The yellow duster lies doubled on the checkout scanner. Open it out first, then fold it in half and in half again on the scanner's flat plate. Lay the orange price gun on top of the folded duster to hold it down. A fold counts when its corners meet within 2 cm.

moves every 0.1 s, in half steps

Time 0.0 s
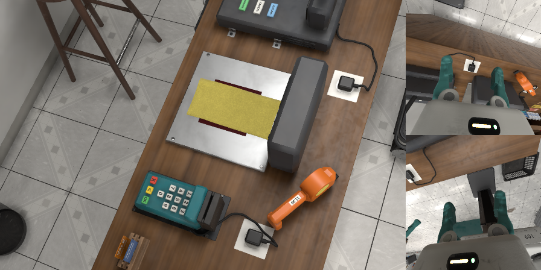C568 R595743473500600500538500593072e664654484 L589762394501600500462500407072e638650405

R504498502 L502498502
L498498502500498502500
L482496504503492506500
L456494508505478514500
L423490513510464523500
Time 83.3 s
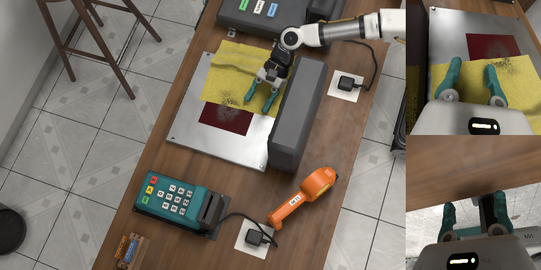C568 R596803473500600500538500593072e664713484 L488807387446554435423500564042e594769415

L504504500
L504502500
hold
L506500501
hold
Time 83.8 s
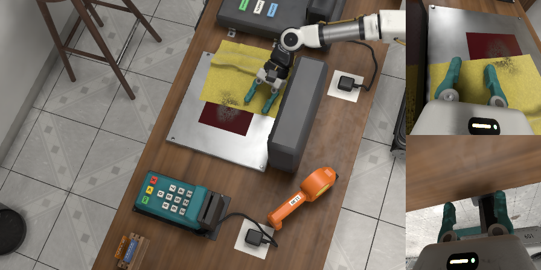C568 R596803473500600500538500593072e664713484 L488808387446553435423500564042e594770415

hold
hold
L504502502500500500490
L504504502500500500490
L504504502500500498490
L504506502
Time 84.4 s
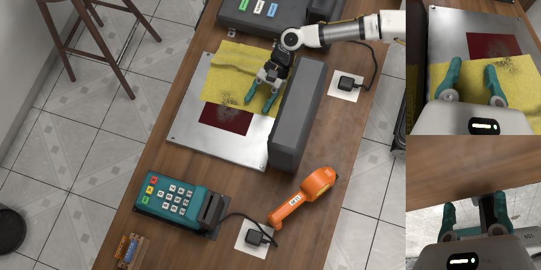C568 R596803473500600500538500593072e664713484 L488808387446553435423500564041e594771415

L504506500502500500490
L504506500500500500490
L504506500500500498490
L504506500500500498490
L504506500502502500490
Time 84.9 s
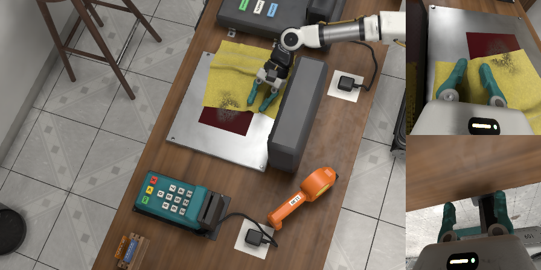C568 R596803473500600500538500593072e664714484 L488808387446553435423501564023e594772415

L504506500502502500490
L504506500500500500490
L502506502500500498494
L502506502500500498494
L504504500502500500495
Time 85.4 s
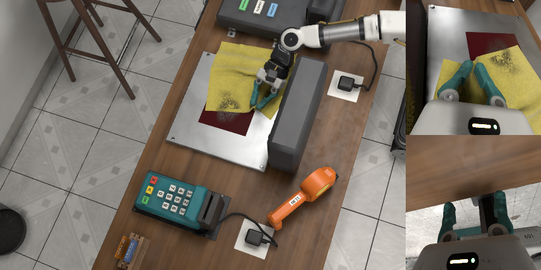C568 R596803473500600500538500593072e664714484 L488808387446553435423501564003e594771415

hold
hold
hold
hold
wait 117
L500496502498502500500
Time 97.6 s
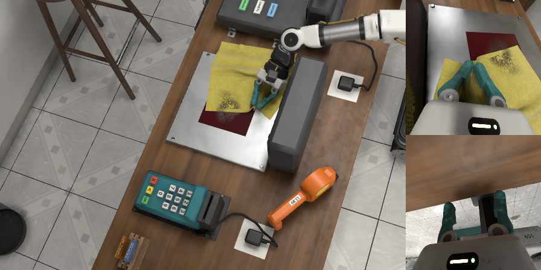C568 R596803473500600500538500593072e664713484 L488808387446553435424500564001e594770415

L497484506498506502500
L489466515496514502500
L482450526496520502500
L477450538500528500500
L476458546504532498500
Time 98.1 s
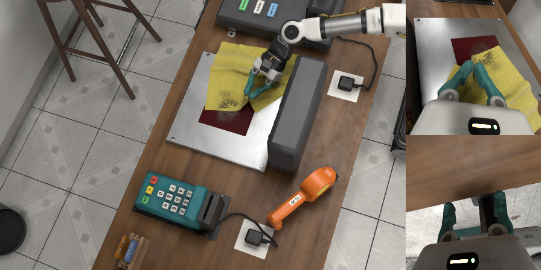C568 R596803473500600500538500593072e664713484 L483800393435552444435501576001e595764416

L478470552506536496500
L480478554505536494500
L487484555505538492500
L490486553505538490500
L496488552505538490500
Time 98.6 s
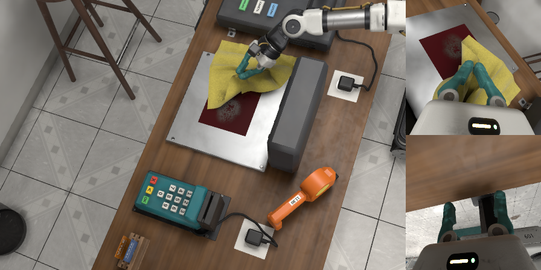C568 R596803473500600500538500593072e664713484 L478795407426559469462501593001e595760414

L500490552505536488500
L506492550505536488500
L512494549505534486500
L513496539503528488500
L513498529503522490500
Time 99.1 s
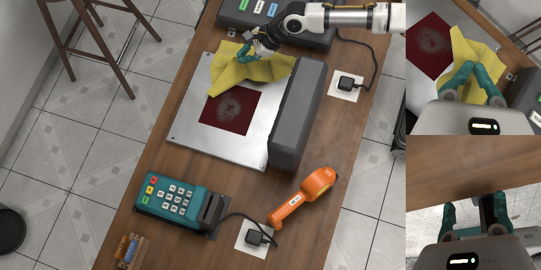C568 R596803473500600500538500593072e664713484 L479794418427568491489501599001e596758412

L509500515
hold
L506498501
hold
hold
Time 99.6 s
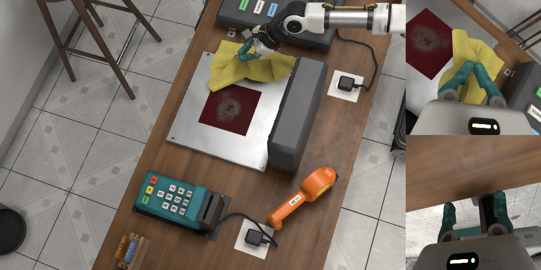C568 R596803473500600500538500593072e664713484 L480794419428569494492500600001e596758411

hold
hold
hold
hold
hold
hold
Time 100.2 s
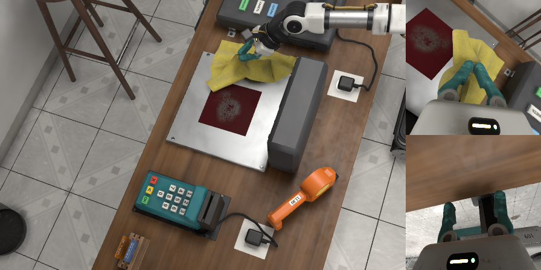C568 R596803473500600500538500593072e664713484 L480794419428569494492500600001e596758411

hold
hold
hold
hold
hold
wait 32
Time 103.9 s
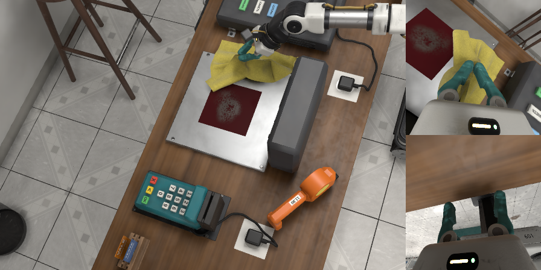C568 R596803473500600500538500593072e664713484 L480794419428569494492500600001e596758411

L507502507500506498500
L509508517502512496500
L513518529503518494500
L515526537505524492500
L519528539503528490500
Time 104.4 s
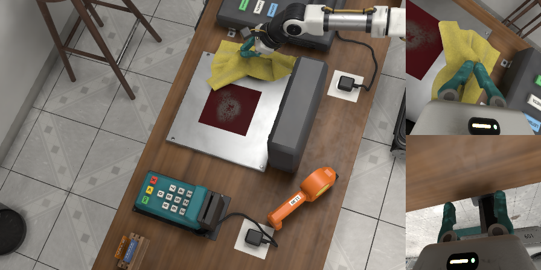C568 R596803473500600500538500593072e664713484 L482799425432573506506498600001e595759410

L525526536501530486500
L531522532499528484500
L534520525498526482500
L532514517499520484500
L525508510499514488500
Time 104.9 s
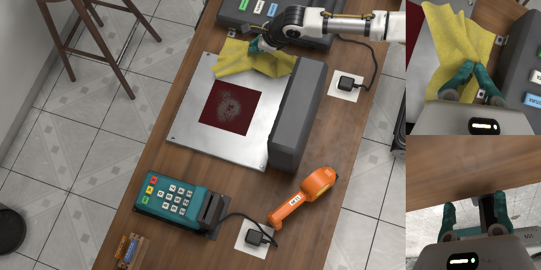C568 R596803473500600500538500593072e664713484 L488804432445581518527497596001e595761410

L514504505
L508500503
hold
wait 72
L504496500
L498488496498498504500
